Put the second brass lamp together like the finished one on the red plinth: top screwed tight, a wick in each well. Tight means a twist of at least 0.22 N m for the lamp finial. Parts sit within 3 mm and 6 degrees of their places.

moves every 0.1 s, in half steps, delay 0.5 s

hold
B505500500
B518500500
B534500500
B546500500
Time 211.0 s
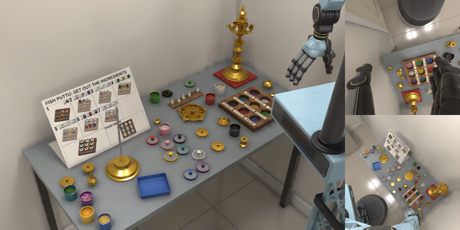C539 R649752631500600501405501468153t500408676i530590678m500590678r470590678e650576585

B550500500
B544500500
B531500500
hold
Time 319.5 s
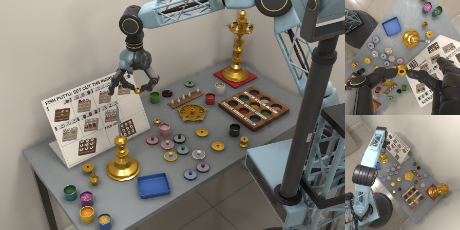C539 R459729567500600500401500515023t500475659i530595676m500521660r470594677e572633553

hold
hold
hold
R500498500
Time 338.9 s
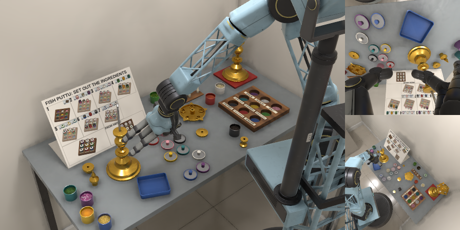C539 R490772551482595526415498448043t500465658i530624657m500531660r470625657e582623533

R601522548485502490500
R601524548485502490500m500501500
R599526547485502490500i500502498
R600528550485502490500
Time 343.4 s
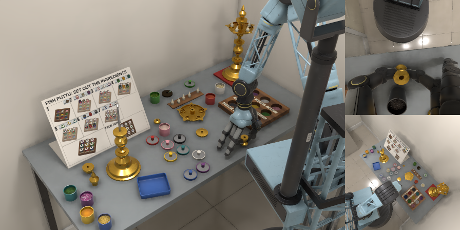C539 R578813592507599486413500451013t500478657i530608670m500514659r470605671e605634582

R419412485
R417414485
R415416485
R415420487
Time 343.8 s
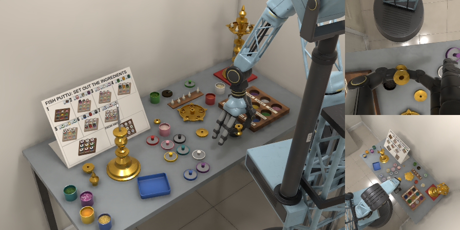C539 R566794590508599487413500451013t500478657i530609670m500514659r470599675e608625565

R413422487
R411424486
R409426484
R409428484
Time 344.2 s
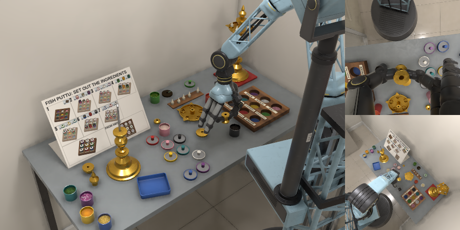C539 R547774586508599487412501452013t500478657i530609670m500514659r470598675e609621555

R407430486
R405432485
R403434483
R404436481
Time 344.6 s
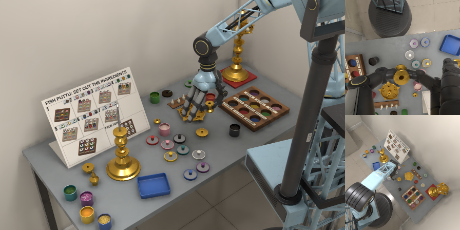C539 R529758584508599487412501452013t500478657i530609670m500514659r470598675e606620552

R402440481
R400446479
R396450476
R397454472498498500500
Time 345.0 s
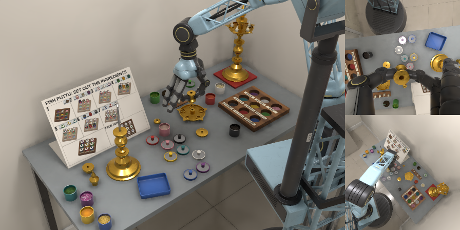C539 R512746581508599487412501452013t500478657i530609670m500514659r470598675e600622553

R395460468
R394468466
R392476462500498502500
R392486460
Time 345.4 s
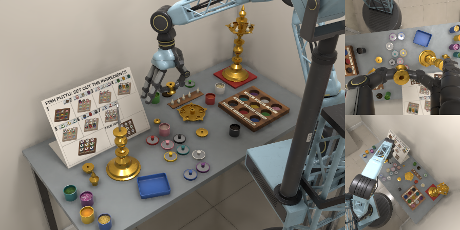C539 R492734577508599487412501453013t500478657i530609670m500514659r470598675e589627557

R399496456500496502500
R410502460
R434506467
R456506478502498502500
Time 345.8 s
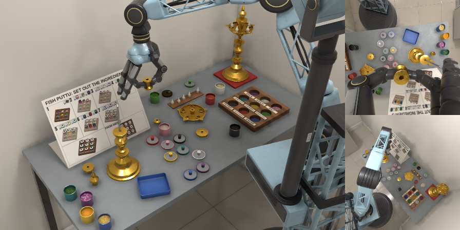C539 R467725570508599486413500452013t500478657i530609670m500514659r470598675e573635561

R479504487
R493500495
hold
hold
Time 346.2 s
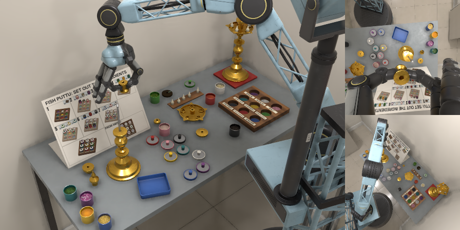C539 R449725562508599486413500450013t500478657i530609670m500514659r470598675e557646560

R508506489501500506500
R513514479502500512500i500499500m500489494r500500499
R515518478502500512500
R512518485501502510500
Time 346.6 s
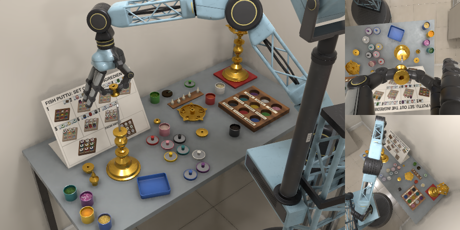C539 R446726560508599487414500449013t500478657i530609670m500514659r470598675e555647559

R505520493i500495503r500497501
R504516497499500504500i500493504
R502516498
R500518500
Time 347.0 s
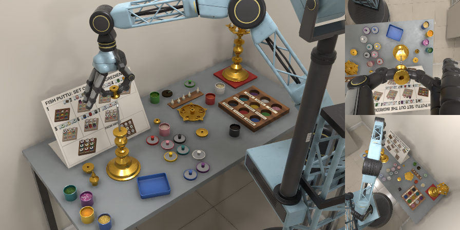C539 R447728557503599488414496449013t500478657i530607671m500514659r470598675e560643558

R500526502502500500500i500497501
R500534500504500503500
R502534500511502508500i500497501
R502528498519502511500i500496501
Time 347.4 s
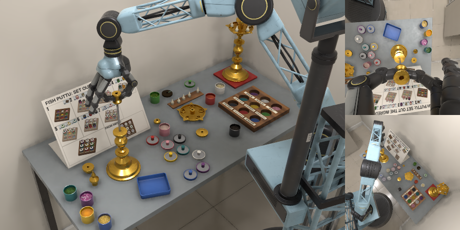C539 R448732556499599488414493450013t500478657i530601674m500514659r470595676e562641558

R504524499524502513500
R502528500526502516500
R502530500528502516500
R504528501528502516500
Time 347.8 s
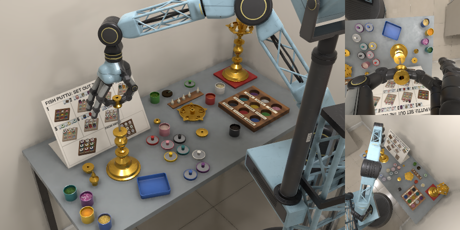C539 R448738556498599490414493449013t500478657i530598675m500514659r470595676e562641557

R504528501528502516500
R504526501528502518500
R504522501528502518500
R504522501528502516500
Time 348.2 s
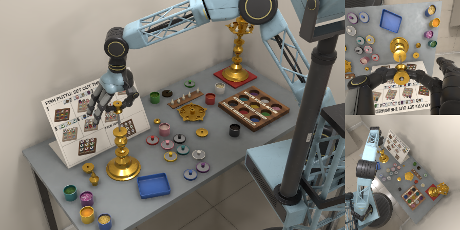C539 R447744556488599506414493450013t500478657i530594676m500514659r470595676e564637550

R502522502528502516500
R502526502528502516500
R504534503526502516500
R502542502522502513500
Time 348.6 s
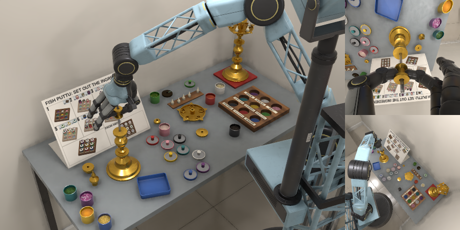C539 R447750557477594526414493450013t500478657i530594676m500514659r470595676e566633540

R502546502t500504500m500487493
R502544502
R502538502
R502530502t500503500m500490495
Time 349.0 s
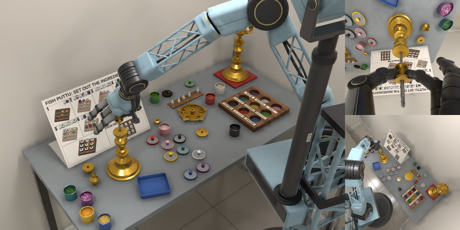C539 R447754557469586541414493449013t500479656i530594676m500515660r470595676e565632530

R502518502t500501500m500496498
R501508504502500500500t500499500m500499500
Rm500500499
Rt500498500m500500499
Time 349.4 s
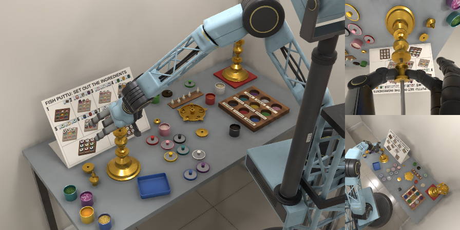C539 R447762557466581547414493450014t500479656i530594676m500515660r470595676e560634527

Rt500498500m500500499
Rt500496500i500502499m500503500r500502499
Rt500492501i500511495m500509500r500511494
Rt500487503i500516491m500514500r500517491
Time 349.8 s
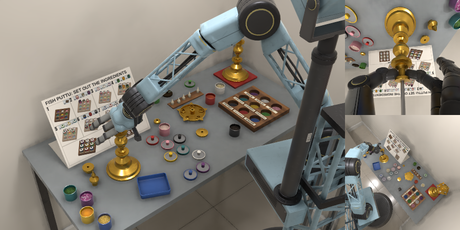C539 R447766557466581547414493449015t500478656i530594676m500517660r470595676e559635526

Rt500487503i500520488m500514500r500517490
R500500498t500492502i500518488m500508500r500515490
R503500494t500497500i500514490r500513490
R513496479t500501499i500508494r500510492
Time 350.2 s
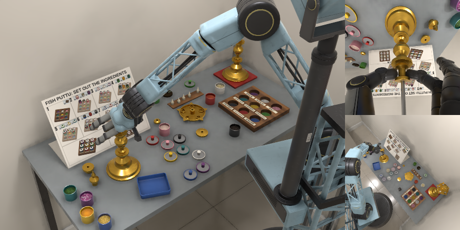C539 R447766557466581548414493449020t500476656i530595675m500519660r470596676e559635526

R523492461i500504496r500506495
R526486443498496500500i500502498
R515486431496492497500t500498502m500503502r500502499
R495488419493488493500t500495505m500506506
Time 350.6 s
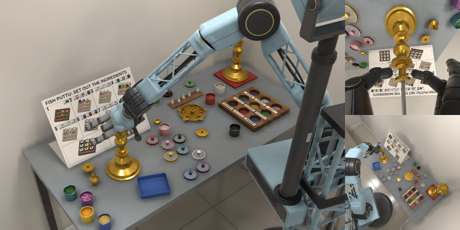C539 R447766557466581548414493449046t500464659i530618662m500533660r470616664e559635526

R469498413489486489500
R439518429488492486500
R417538457487500488500
R405554483489508491500
